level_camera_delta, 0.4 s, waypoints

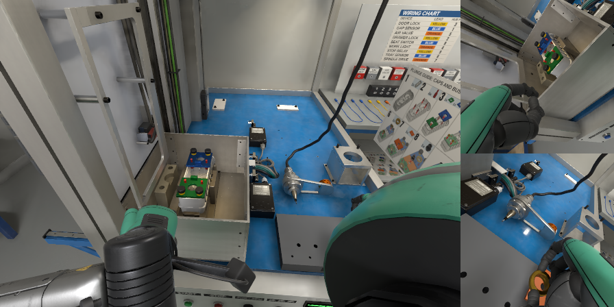R 370 512 364, -11 99 0, -3 0 100, 17, tips 18 25 107, 18 68 108, 6 45 63, -10 43 56, -22 42 50. L -128 364 198, -35 93 7, 4 9 -100, 0, tips 33 -78 95, 29 -110 121, 5 -40 64, -10 -37 59, -22 -38 54. Base. Head -36 36. Camera 1437, 1 60 80, 100 -2 0

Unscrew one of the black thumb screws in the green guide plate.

R566534476499531497484t500508497i502490496m500500500r500500500l500500500 L500500500500500500500t500500500i501501500m500500500r500500501l500500500 B500500500
